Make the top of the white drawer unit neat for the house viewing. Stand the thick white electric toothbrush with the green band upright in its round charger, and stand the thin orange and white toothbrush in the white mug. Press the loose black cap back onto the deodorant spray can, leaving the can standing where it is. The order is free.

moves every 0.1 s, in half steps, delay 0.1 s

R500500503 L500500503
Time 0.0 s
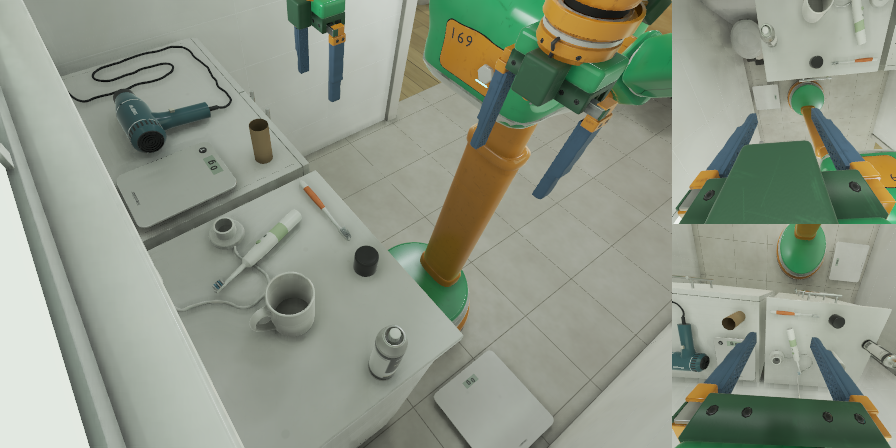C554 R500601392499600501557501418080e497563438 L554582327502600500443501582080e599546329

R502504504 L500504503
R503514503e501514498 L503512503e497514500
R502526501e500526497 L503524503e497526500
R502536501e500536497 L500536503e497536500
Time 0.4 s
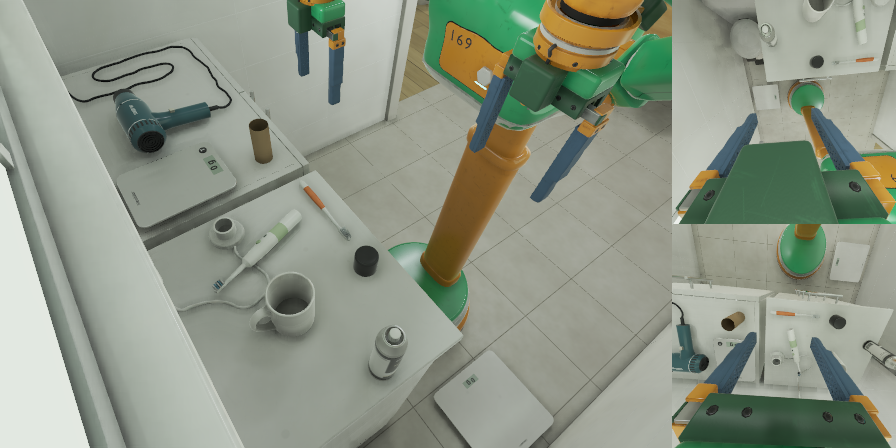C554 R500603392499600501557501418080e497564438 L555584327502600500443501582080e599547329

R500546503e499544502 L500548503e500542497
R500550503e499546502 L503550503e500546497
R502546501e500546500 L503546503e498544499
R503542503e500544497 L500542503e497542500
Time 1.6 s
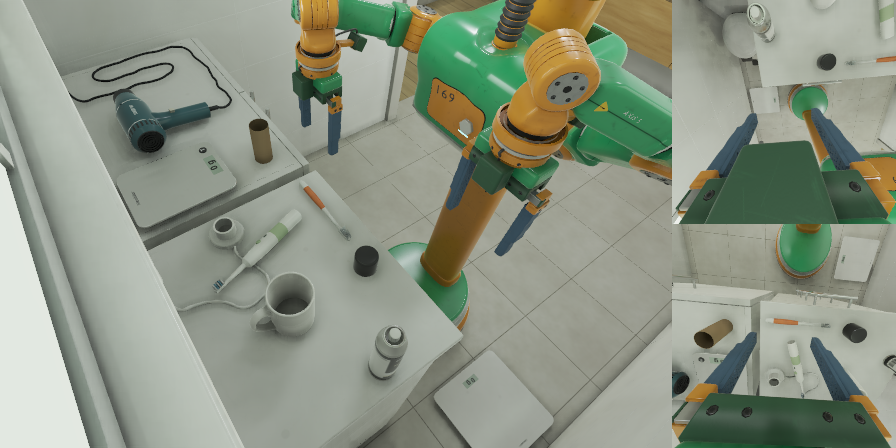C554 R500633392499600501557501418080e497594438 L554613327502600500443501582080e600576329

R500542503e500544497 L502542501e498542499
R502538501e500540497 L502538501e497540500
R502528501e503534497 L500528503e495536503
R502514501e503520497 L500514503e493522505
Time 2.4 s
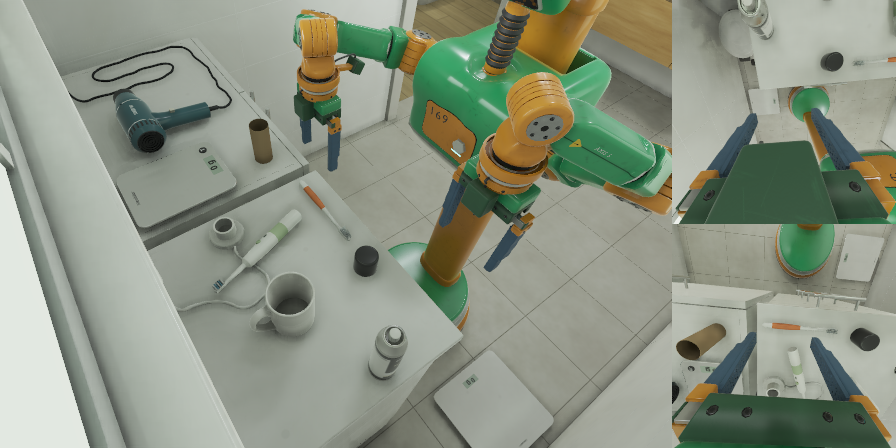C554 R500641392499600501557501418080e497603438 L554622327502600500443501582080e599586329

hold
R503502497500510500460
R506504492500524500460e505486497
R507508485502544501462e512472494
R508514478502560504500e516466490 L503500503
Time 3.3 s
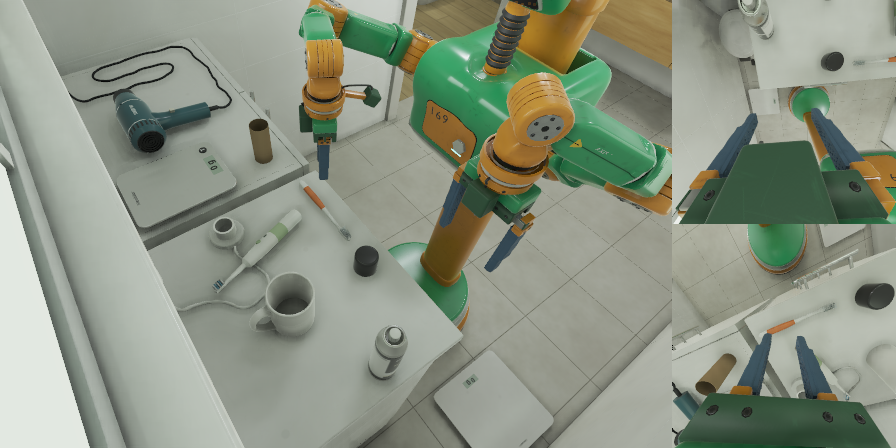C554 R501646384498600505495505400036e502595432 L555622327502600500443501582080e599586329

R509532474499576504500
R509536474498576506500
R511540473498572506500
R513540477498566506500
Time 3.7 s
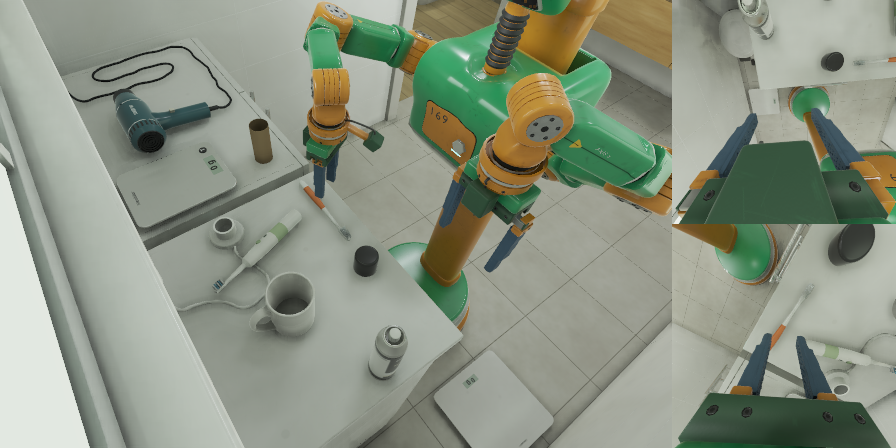C554 R503652378497600506447504415036e504596427 L555622327502600500443501582080e599586329

R510530482499550504500
R506522489497532503500
R504512495497516500500
hold
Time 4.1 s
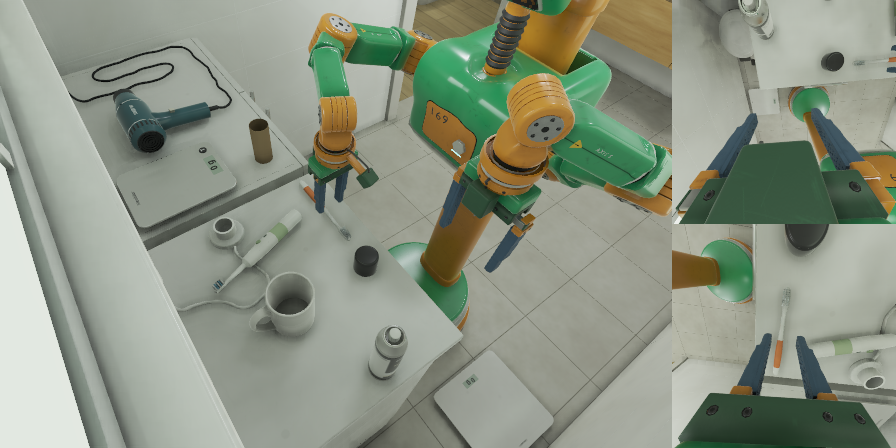C554 R504659374496600508419502441036e505599422 L555622327502600500443501582080e599586329

hold
hold
hold
hold
R501500506
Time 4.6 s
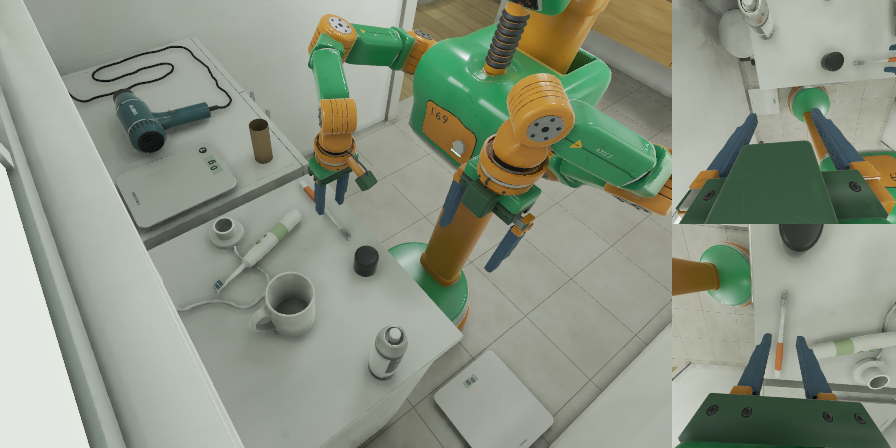C554 R504660373497600507418502443036e505599422 L555622327502600500443501582080e599586329

hold
hold
L500500503
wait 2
R502512504
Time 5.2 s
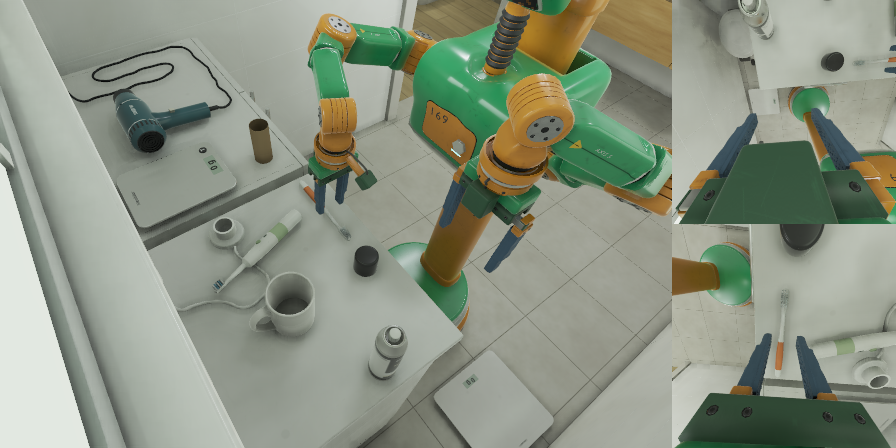C554 R504660374497600507418502443036e505599422 L555622327502600500443501582080e599586329

R501524506
R501538506
R502546504
R503538503
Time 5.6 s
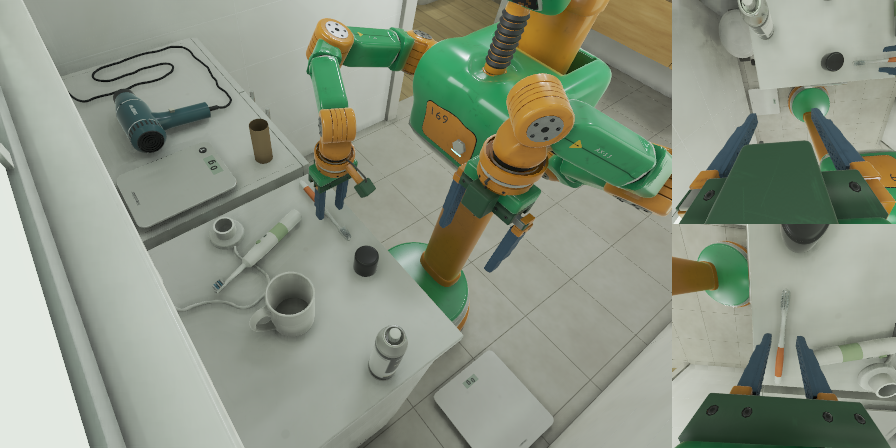C554 R504666374497600507418502443036e504601422 L555622327502600500443501582080e599586329

R500522503
R502510504
hold
hold
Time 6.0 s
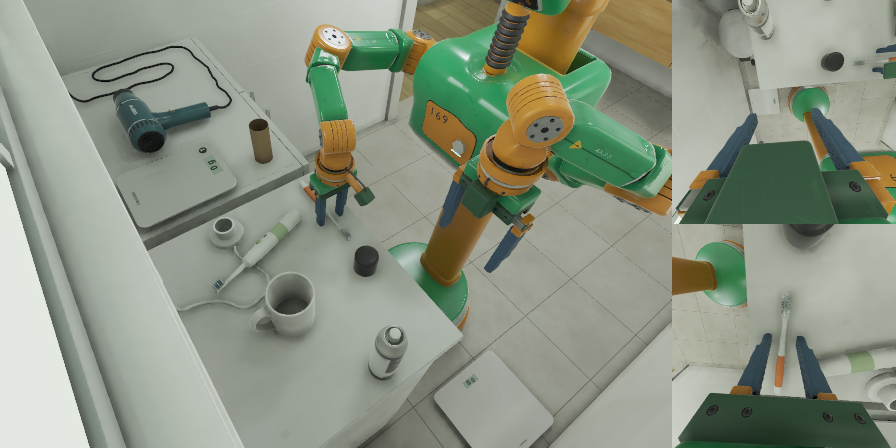C554 R505671374497600507418502443036e503604422 L555622327502600500443501582080e599586329

hold
R500500503500500500464
hold
R502500501
hold
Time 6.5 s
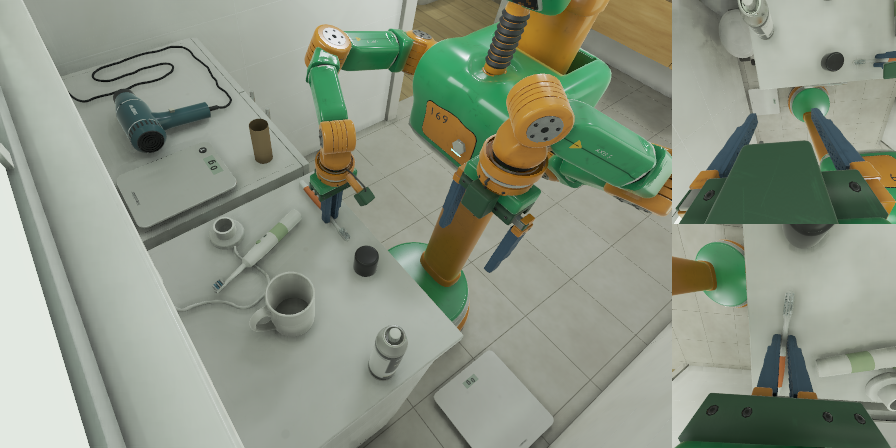C554 R505671374497600507418502443008e503604422 L555622327502600500443501582080e599586329

hold
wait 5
R500494503
R502484504
R502468504
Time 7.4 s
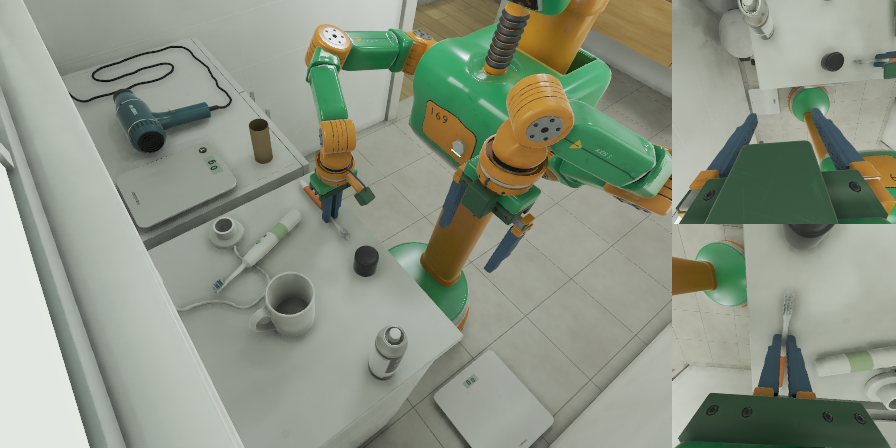C554 R505670374497600507418502443008e503604422 L554622327502600500443501582080e599586329

R500452503
R500450503
R502462504
R502478504
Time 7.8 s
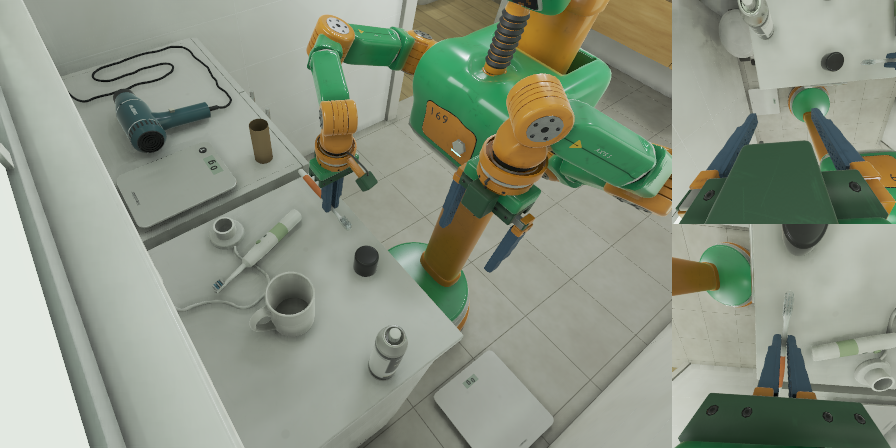C554 R505660374497600507418501443008e504600423 L555622327502600500443501582080e599586329

hold
hold
R500500503
hold
R500494497499502502500
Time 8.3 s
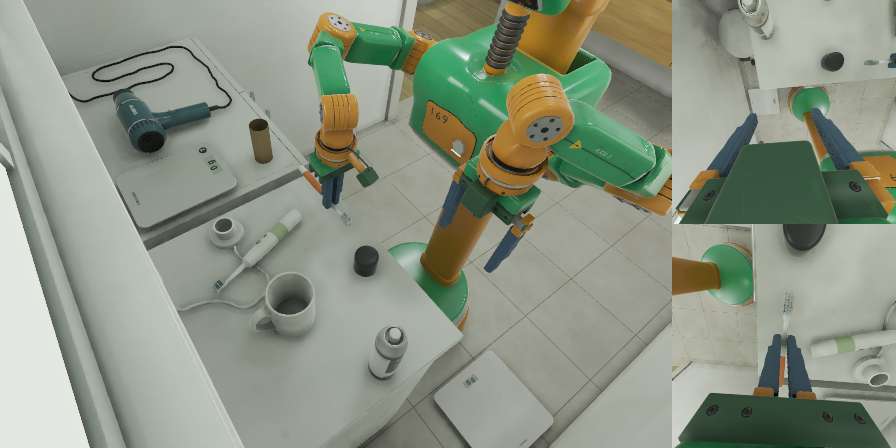C554 R505658374497600507418502443008e505599423 L554622327502600500443501582080e599586329

R498482490495504503500
R492464478486508504500
R489444466479514504500
R485430455475518505500
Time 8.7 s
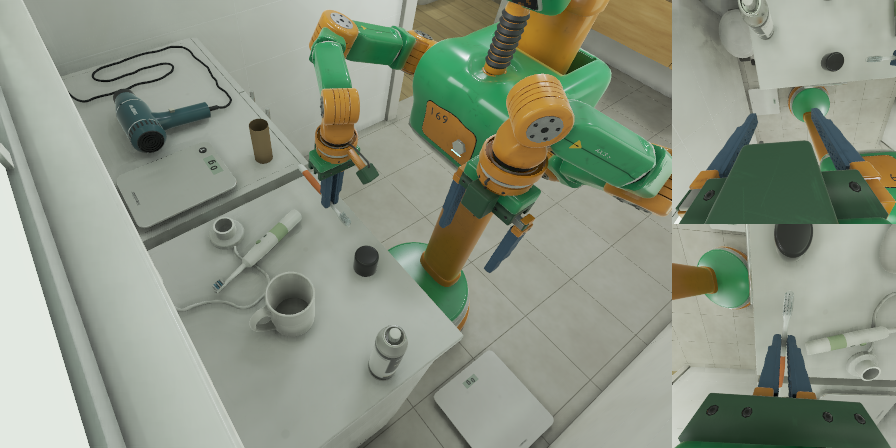C554 R504654371495600503416498446008e506597422 L555622327502600500443501582080e599586329

R483426445469520506500
R481426438465522505500
R481426435462524505500
R482426434461524504500
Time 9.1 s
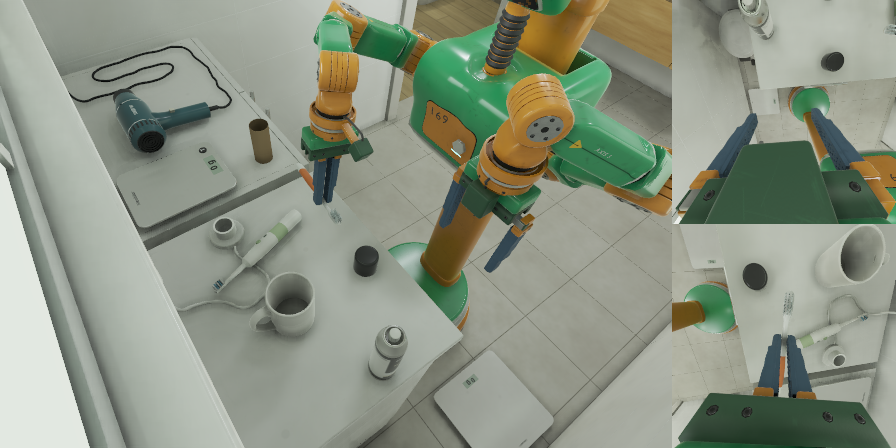C554 R500638360492598483409485461008e510592421 L555622327502600500443501582080e599586329

R480428430459524503500
R477432427456526500500
R474440425454526499500
R474448425453524498500
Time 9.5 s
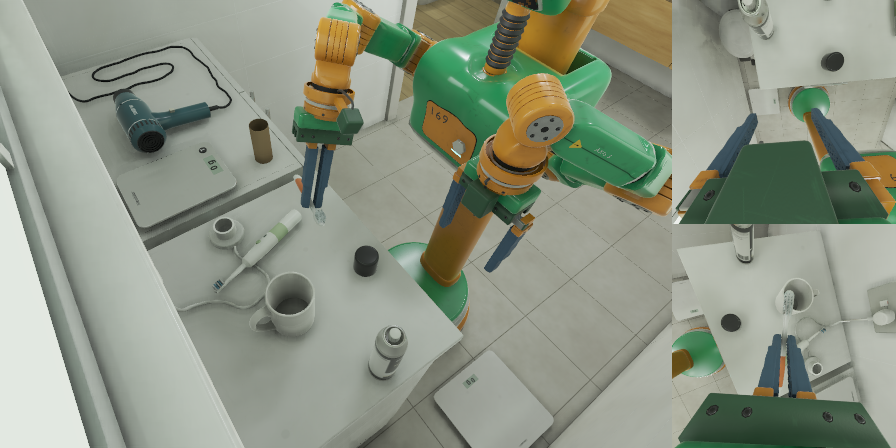C554 R495621342485588455404477487008e515589416 L555622327502600500443501582080e599586329

R471458425451524494500
R472470423448522491500
R473482422446520490500
R477492424449518490500
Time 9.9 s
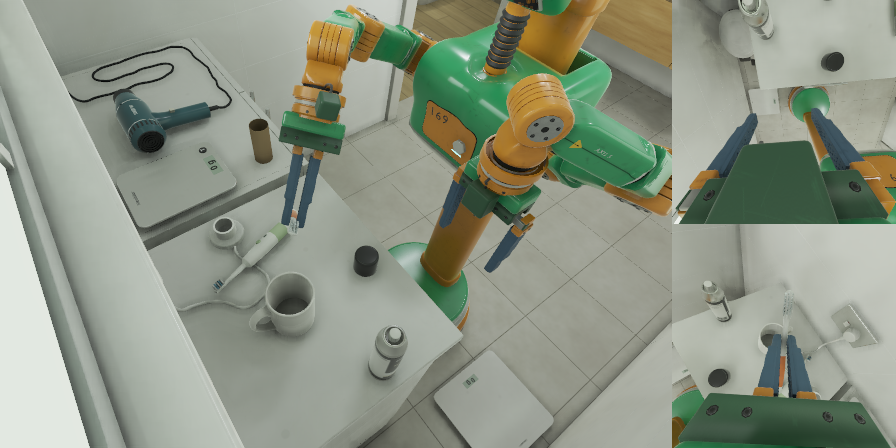C554 R490614328480571433402481509008e515591414 L555622327502600500443501582080e599586329

R480502430453516488500
R484508443460512488500
R492510462471508492500
R498508480483504496500
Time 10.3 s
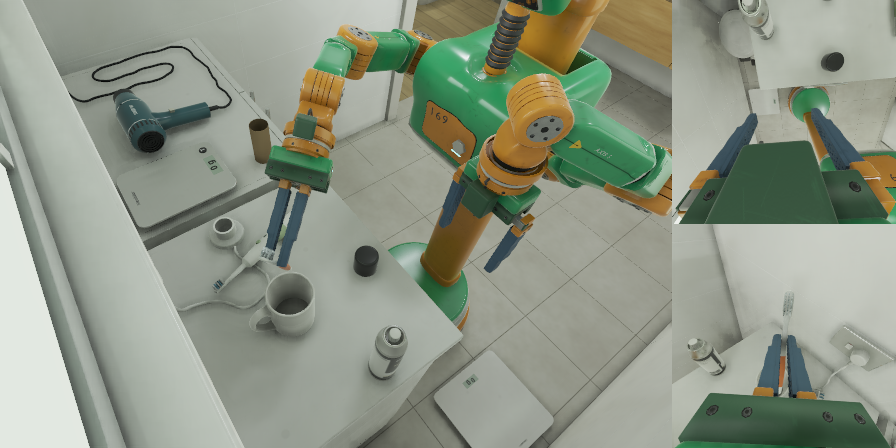C554 R486614312477548416403496524008e513598411 L554622327502600500443501582080e599586329

hold
hold
hold
hold
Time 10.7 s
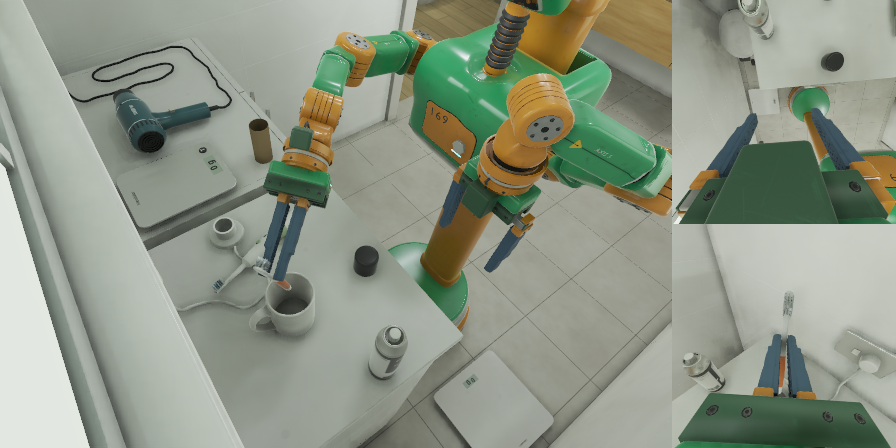C554 R485615309476542413404499526008e513600411 L555622327502600500443501582080e599586329

hold
R503500505
Re500494503
R502500507
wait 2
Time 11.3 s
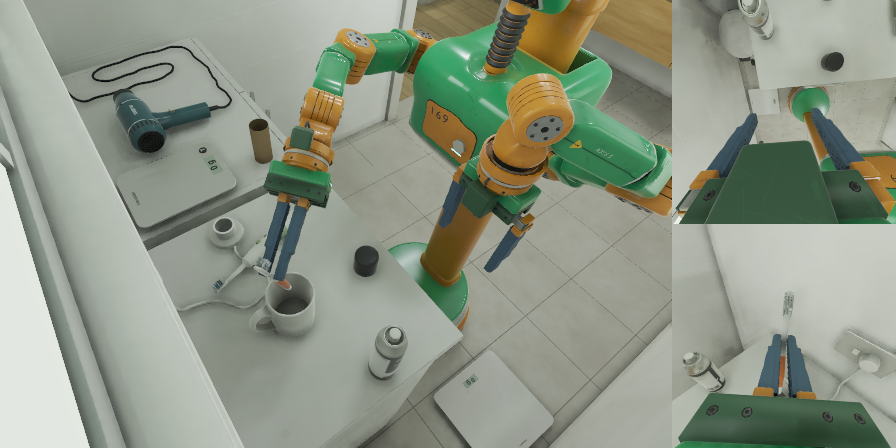C554 R485615309476542413404499526008e513599411 L554622327502600500443501582080e599585329

R503508505497500500500
R506520505
R506538508
R508556506498500499500
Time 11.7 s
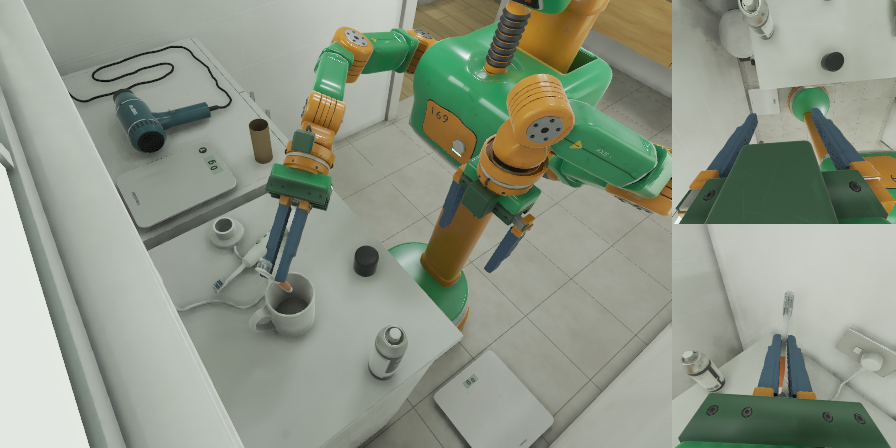C554 R486617310476541412404499527008e511599413 L555622327502600500443501582080e599586329

R505568504
R502572501
R502566501
R502552504e501520493
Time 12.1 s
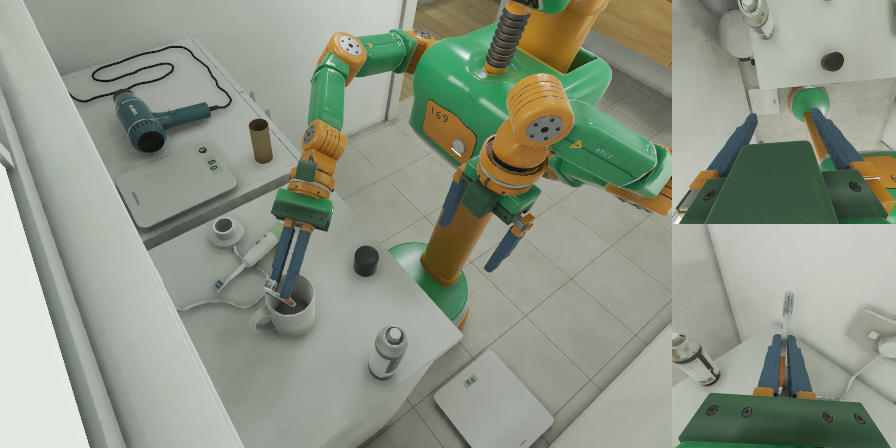C554 R486633309476540412404500526008e509605413 L554622327502600500443501582080e599586329

R502534507
R504520508
hold
hold
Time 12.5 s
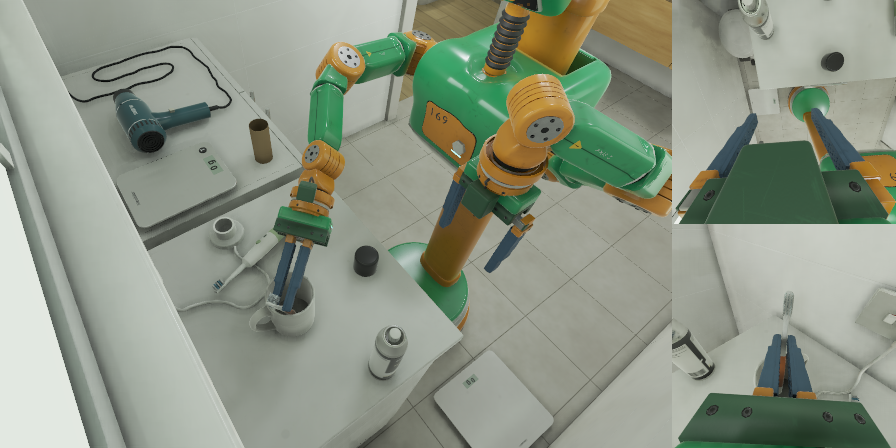C554 R486639309476541412404500526008e509607413 L555622327502600500443501582080e599586329

R502500504
hold
R502500504500500500540 L499500504500500500492
R502500504500500500540 L488504511497504503500
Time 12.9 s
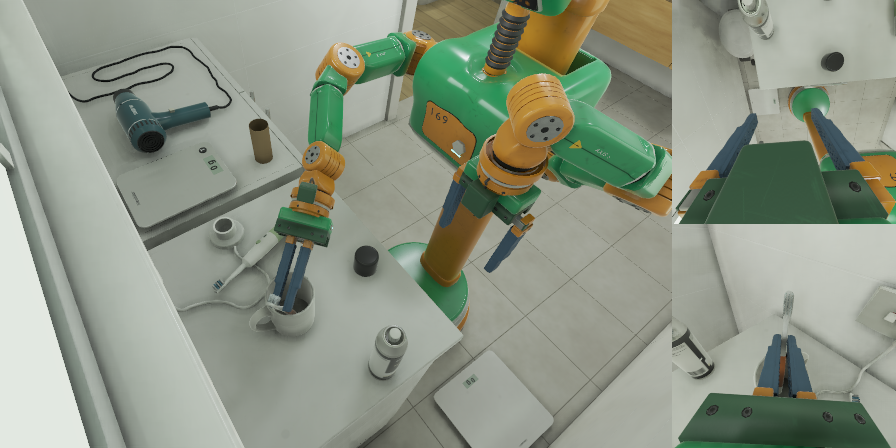C554 R486640309476541412404500526008e509607413 L554622327502600500443501582078e599586329

R502498504500500500540 L474512520497508507500e498492506
L458524530496514512500e496494505
R502498507 L443536539495520516500e488502498
R503496515 L434552547494522521500e484510495
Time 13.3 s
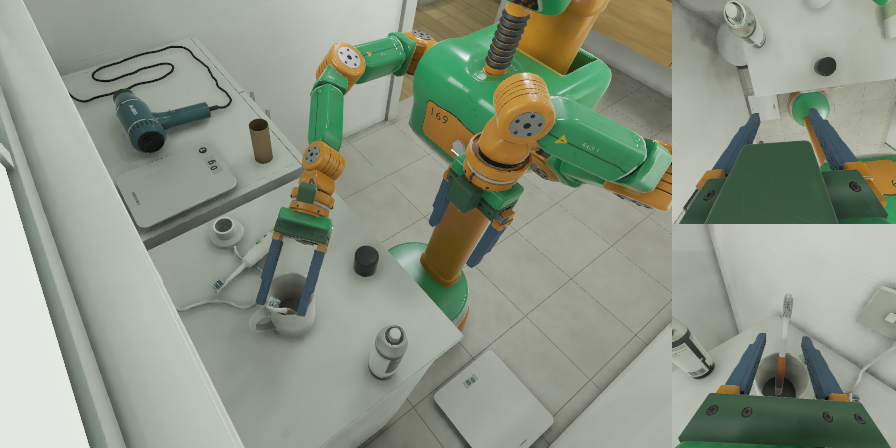C554 R486639309476541412404500526052e509607413 L547626332495600497450500587072e597585330

R507488526 L431564547494522521500e478518490
R512480543504500498500 L433570544494522521500
R509478559511502493500 L438574538492520519500
R498488576524508486500 L448574532495518516500
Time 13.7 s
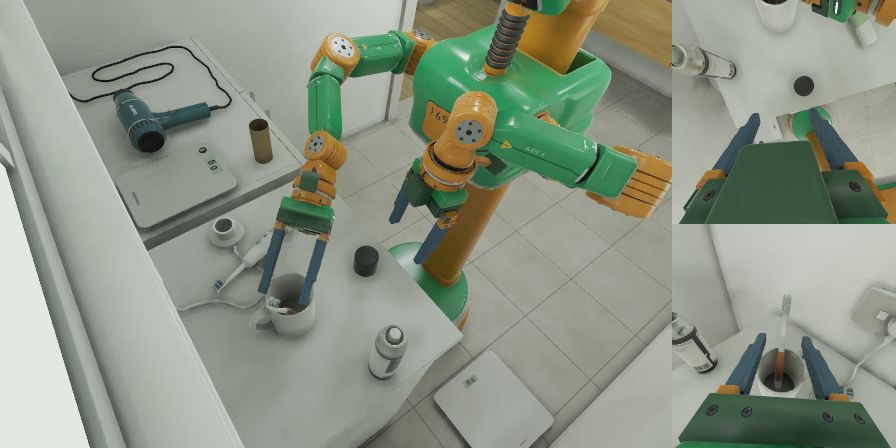C554 R487636316476543413404500527052e505601420 L532641340481598493465500594072e591588328

R491506588539512477500e495466535 L456568529496516515500
R489526596552514470500 L470552522496510512500
R489540602559514465500 L480532515497506507500
R487550605561516467500 L491514508499504504500
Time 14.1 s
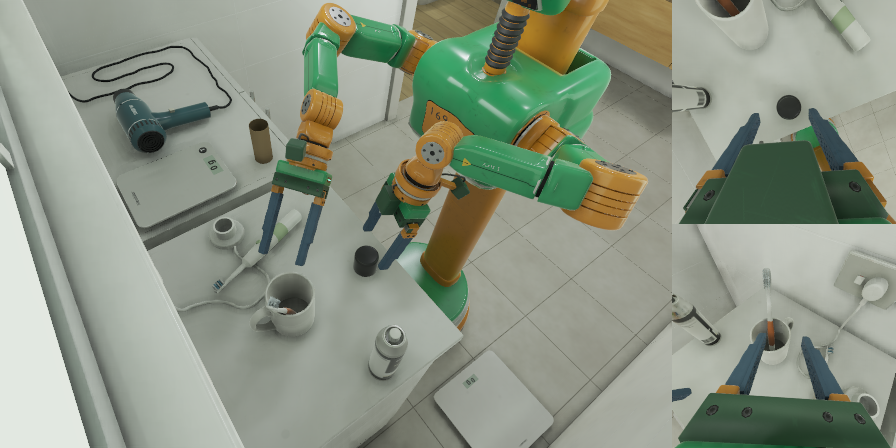C554 R484638332477566429407506536052e504596426 L524653345473596491473501596072e587591328

R487558605561518470500
R488558601560520474500 L502500501
R489554589555520480500
R494540567543514486500
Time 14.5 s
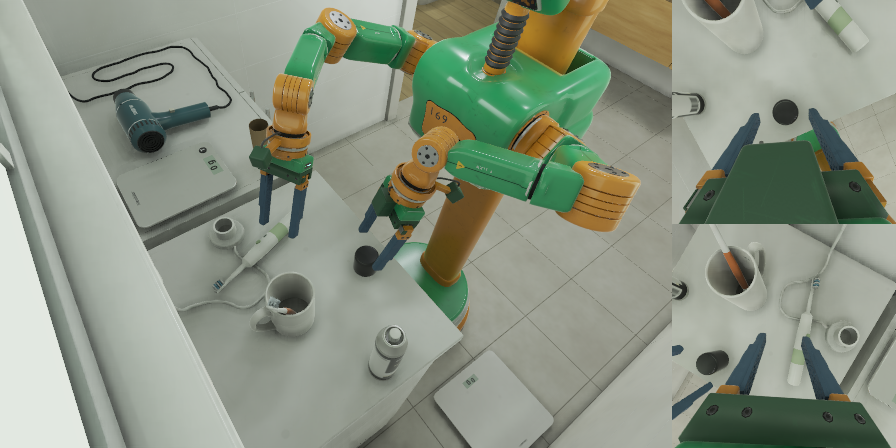C554 R481649354488593466414508551052e505598423 L523655346472595491475501597072e586592328

R497526544529510490500
R501514524
R504504511506502499500
R503500505
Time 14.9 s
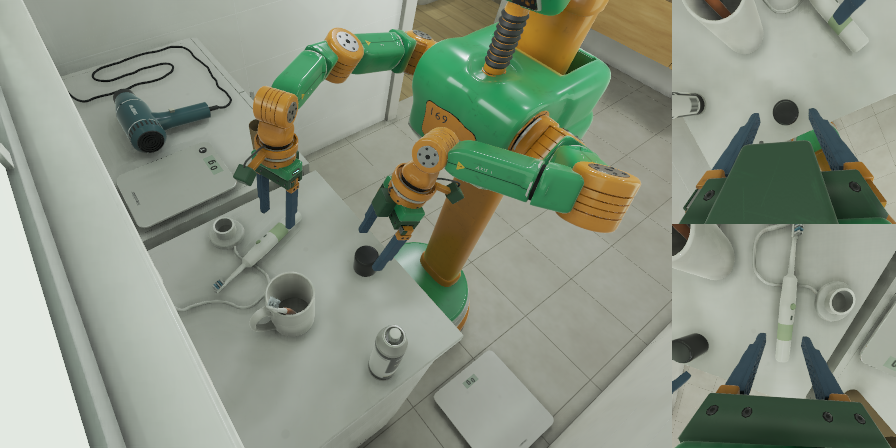C554 R479656363494599488419502559052e508602416 L523655345471595491475501597072e586592328

hold
hold
hold
hold
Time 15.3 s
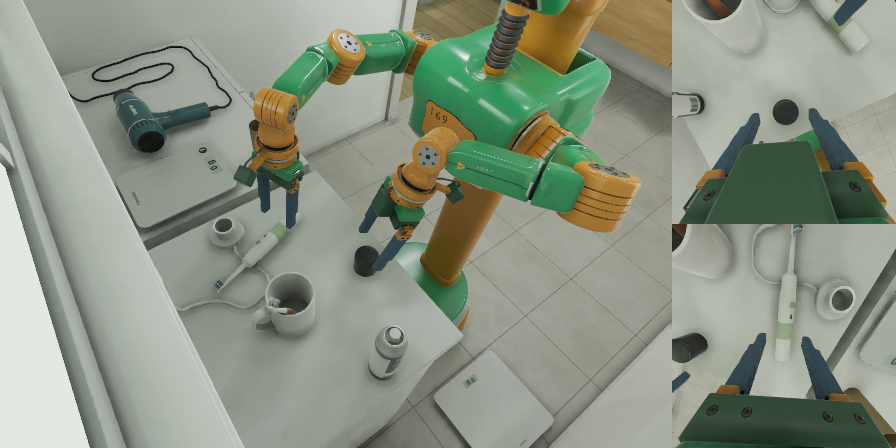C554 R479656364494599489419501559052e509602415 L523655346471595491475501597072e586592327

hold
R503500503 L502500504
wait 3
R499516502 L497514503
R494536501 L492530504
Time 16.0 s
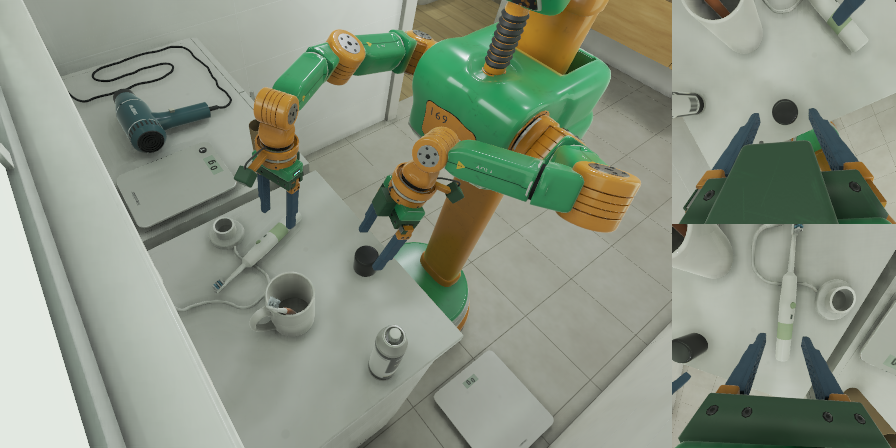C554 R479656363494599489419502559052e509603414 L523655346471595491475501597072e585593327

R493552499 L490546502
R494558498 L492552501502500501500
R497546500 L494542501
R500528503 L499526502
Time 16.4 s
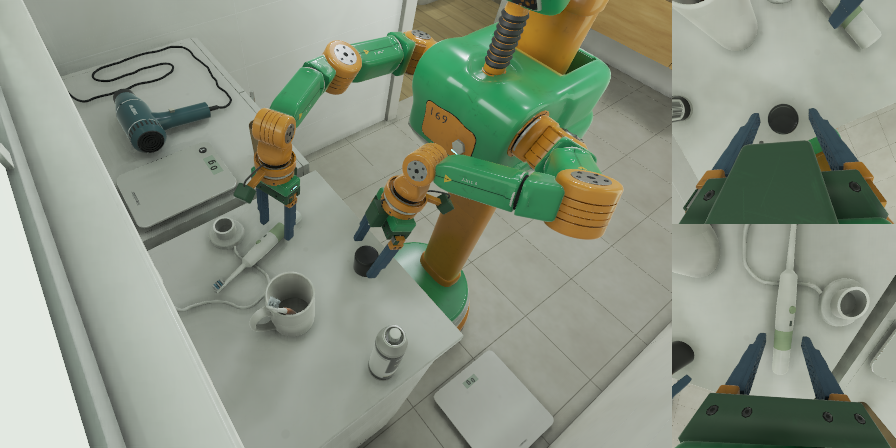C554 R478666363494599490419502559052e508608414 L521664346472596492474501597072e582596327

R502512504 L502512501
R503502503497500500500
hold
hold
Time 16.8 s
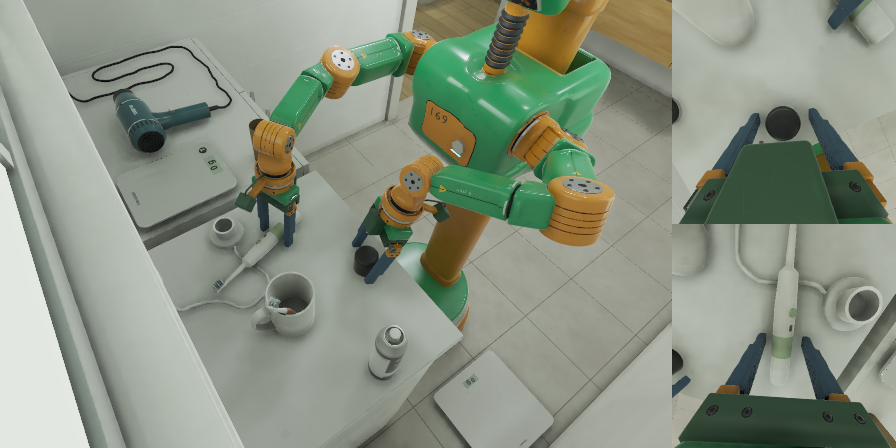C554 R477670362494599489419502559052e507609414 L521668346471595492475501597072e582598326

R502500504500500500460 L500500503500500500460
R502500504500500500460 L500500503500500500460
R503500505500500500460 L502498501500500500460
L502498501500500500490
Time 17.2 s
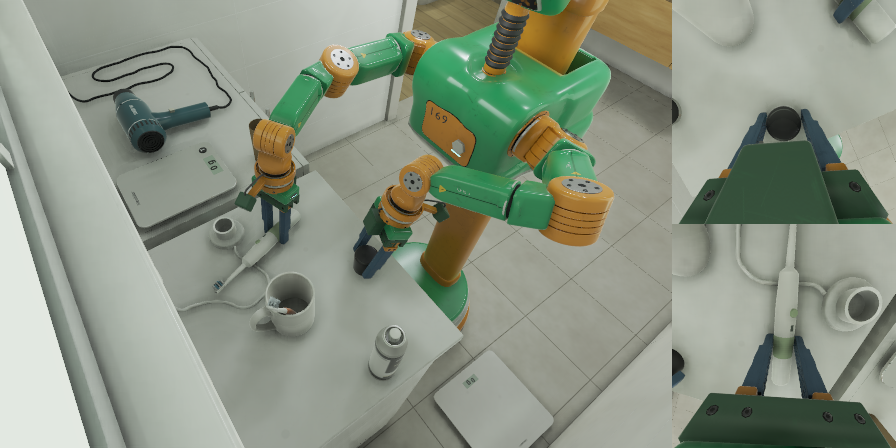C554 R477670362494599489419502559027e507609414 L520668346471595492475500597047e582598326

R503500503 L502500501500500500490
L503500503500500500490e497494503
R502498504 L503498503
R505488507 L500488503
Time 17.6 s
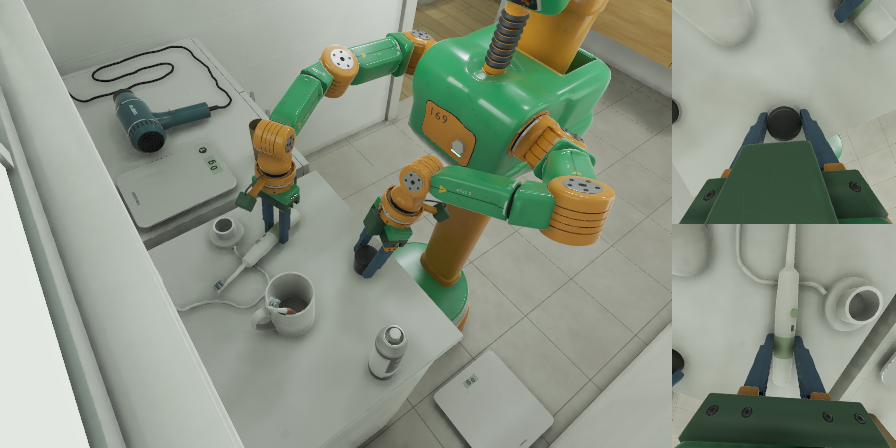C554 R477670362494599489419502559027e507609414 L521668346471595492475500597047e582597326

R506474508 L500474500
R508458512 L501458498
R511446514 L503450497
R510454513 L503456500
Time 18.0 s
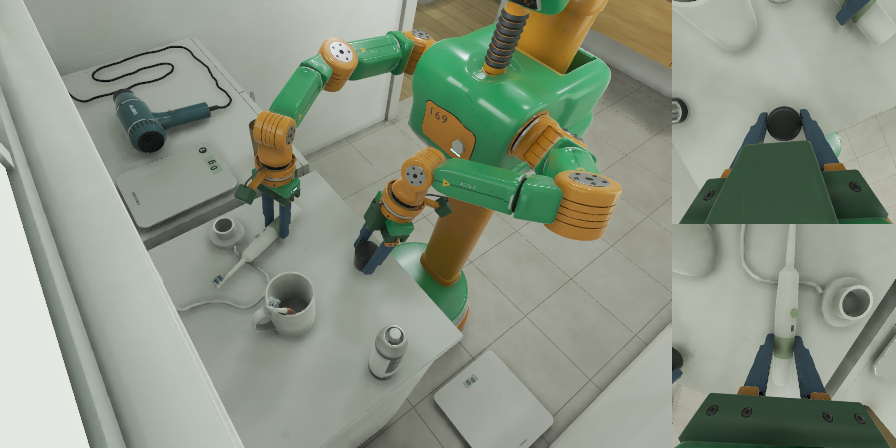C554 R478665363494599489419502559027e506606416 L520662345471595492475500597047e583595327

R508472509 L503472503
R506488505 L500488503
L500496503
R502498504
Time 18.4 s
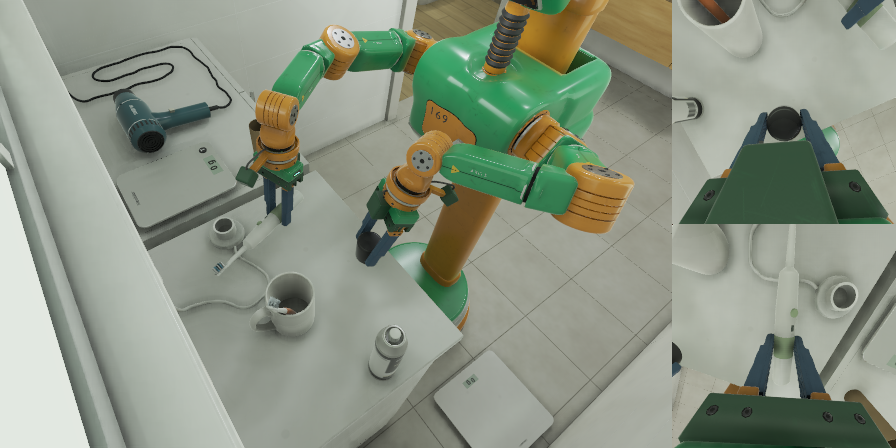C554 R479658365494599489419502559027e506602418 L521656345471595492475500597047e584593328

hold
hold
hold
R497486503499504507500 L501486496
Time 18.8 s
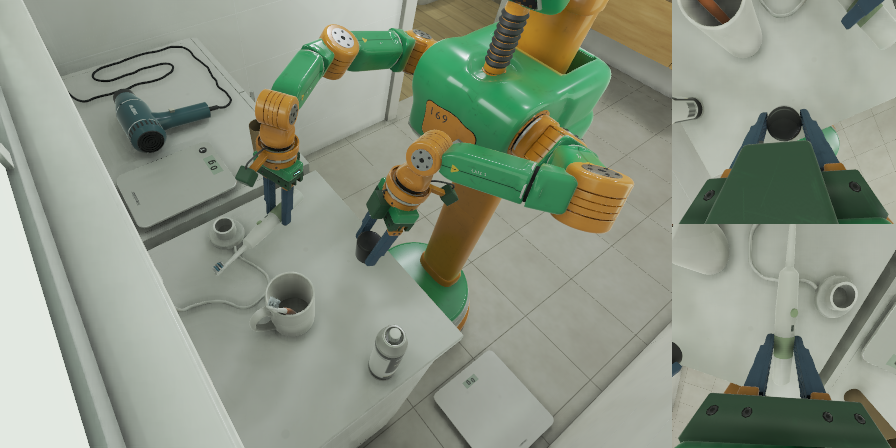C554 R479658365494599489419502559027e506602418 L521655345471595492475500597047e584593328

R492466501499508514500 L502470488500498500500
R481442498496516527500 L505446481498494499500
R473428499493524538500 L507426472498490499500
R466424501489530545500 L509414461499488502500e513474513
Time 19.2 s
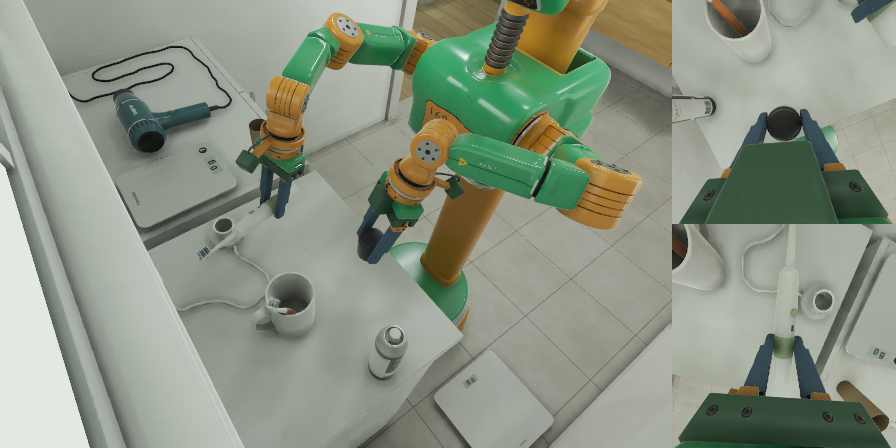C554 R475646364474596488428489568027e509594420 L521644341472596491471500596047e587590328

R462430503487532548500 L509414451497486500500
R459440500484530551500 L507416444497484500500
R457450499483530553500e528472497 L505424437497484500500
R457464499478528552500 L506438430497480500500
